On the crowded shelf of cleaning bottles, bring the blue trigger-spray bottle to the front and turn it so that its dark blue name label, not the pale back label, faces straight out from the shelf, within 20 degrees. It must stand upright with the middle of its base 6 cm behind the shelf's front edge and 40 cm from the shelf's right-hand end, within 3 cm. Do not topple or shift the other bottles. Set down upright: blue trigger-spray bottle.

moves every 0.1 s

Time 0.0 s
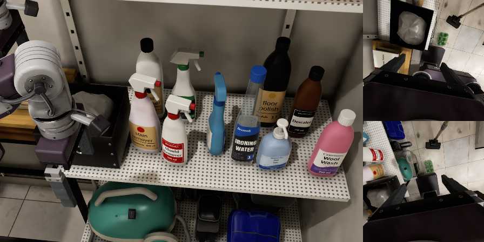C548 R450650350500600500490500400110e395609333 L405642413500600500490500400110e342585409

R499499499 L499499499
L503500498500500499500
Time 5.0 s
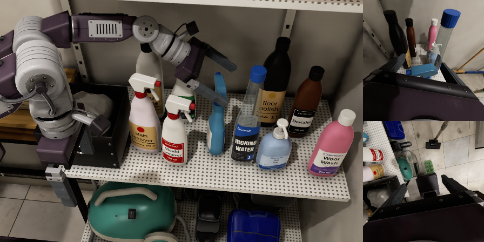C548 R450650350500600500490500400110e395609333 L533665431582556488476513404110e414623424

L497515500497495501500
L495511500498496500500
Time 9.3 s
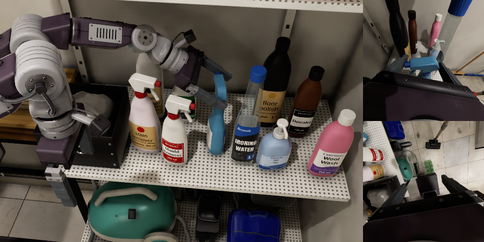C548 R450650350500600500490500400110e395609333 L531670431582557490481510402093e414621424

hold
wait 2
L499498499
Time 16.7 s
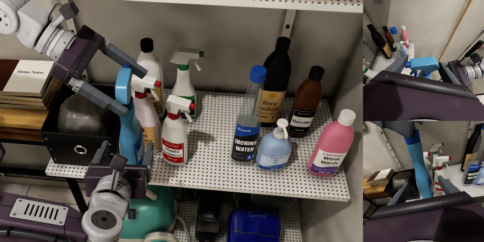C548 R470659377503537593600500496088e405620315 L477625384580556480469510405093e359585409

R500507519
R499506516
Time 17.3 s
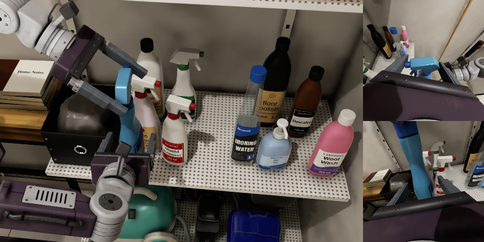C548 R471662386503537593600500496088e406622319 L477625384580556480469510405093e359585409

hold
R499499500500500500460
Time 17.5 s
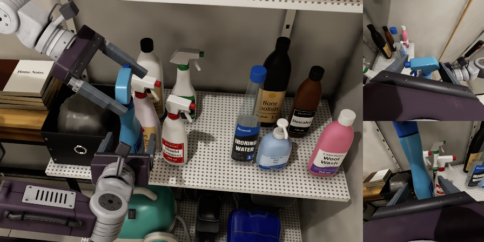C548 R471662386504537593600500496088e406621320 L477625384580556480469510405093e359585409

R499499500500500500460
R498499500500500500460
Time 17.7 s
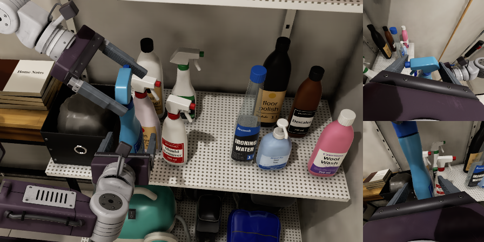C548 R471662386503537593600500496080e406622320 L477625384580556480469510405093e359585409

R498499499500500500460
R498498499500500500460
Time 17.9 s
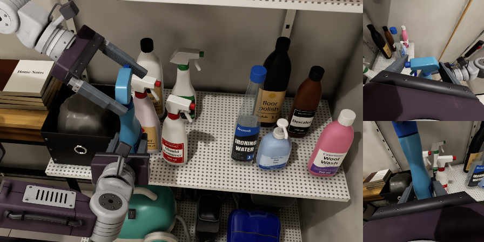C548 R471662386503537593600500496050e406622320 L477625384580556480469510405093e359585409

R499498499500500500490
R499499500500500499490
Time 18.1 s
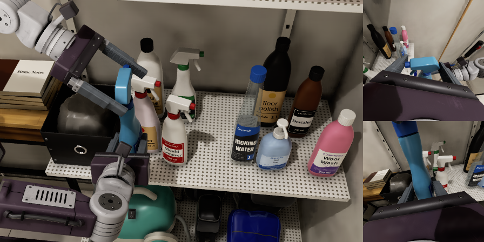C548 R471662386503537593600501496050e406622320 L477625384580556480469510405093e359585409

R499499500500500499490
hold
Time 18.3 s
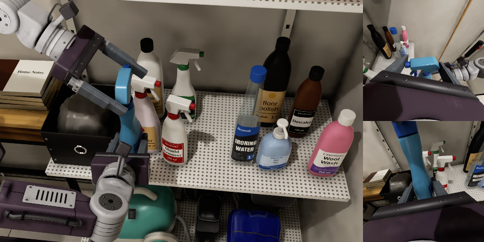C548 R471662386504537593600500496050e406622320 L477625384580556480469510405093e359585409

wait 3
L499499499500500500517
hold
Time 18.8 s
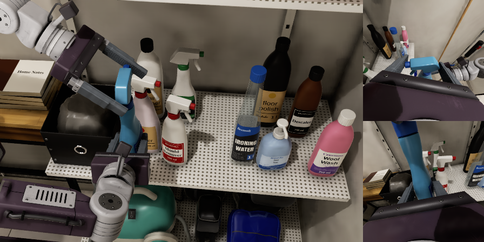C548 R471662386504537593600500496049e406622320 L477625384580556480469510405093e359585409

hold
hold
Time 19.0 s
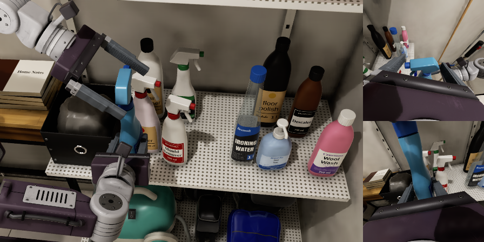C548 R471663386504537593600500496049e406622320 L477625384580556480469510405110e359585409

L498500500
hold
hold
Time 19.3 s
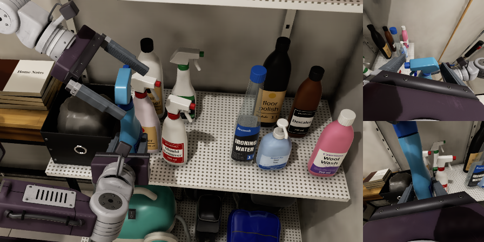C548 R471662386504537593600500496049e406622320 L477625384580556480469510405110e359585409

hold
L499496499
R498498499500501500500 L501491498
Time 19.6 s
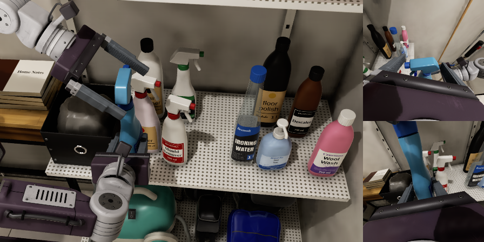C548 R471662386504537593600500496049e406622320 L477625384580556480469510405110e359585409

R499498499500503500500 L503485496500498500496
R499497500500506500500 L503481495500495501500
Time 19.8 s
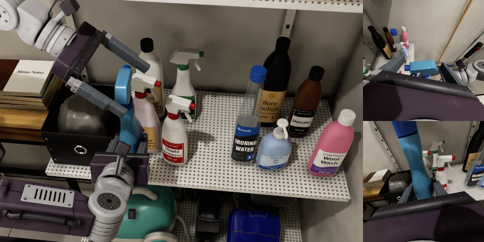C548 R471662386505538593600500494049e405620320 L478622383580557481470510405110e360585408

R500497500501509500500 L502480495501491502488
R500497499501512500500 L499483496501488502500
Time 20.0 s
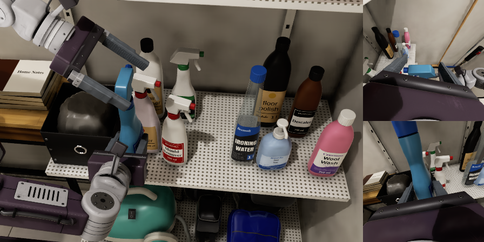C548 R471662386512537592599500488049e403616320 L479618382580558486476510404098e362585407

R500498498500514500500 L496486497500485501491
R500498499499515500500 L494489498499482502500
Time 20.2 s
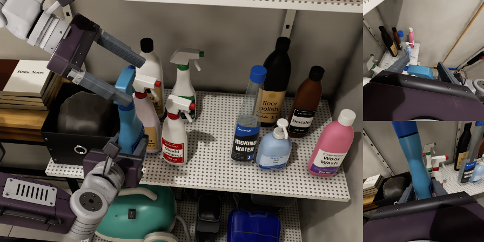C548 R472662386521537591597500477049e399611320 L478615382580559495486510402089e363586406

R500498499499516500500 L493492498499481502496
R500498499500515500500 L492495498499481502500
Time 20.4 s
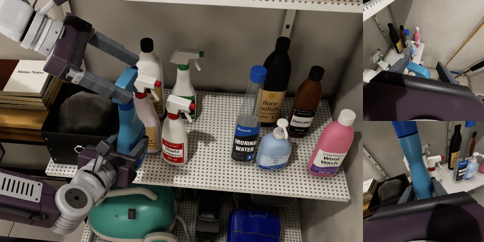C548 R472662386529537588595500468049e395606321 L477614382580560503496509400085e366586404

R500498498500514500500 L492497499498481502492
R501498498500513500500 L491499499497481502500
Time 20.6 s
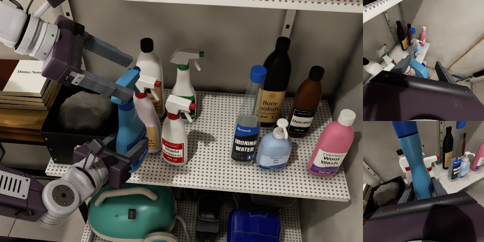C548 R473662386541537583590500455049e391603322 L475613381577562516514508401077e369587401

R500498499500513500500 L491501498497481501496
R500498499500513499500 L491502498497481501500
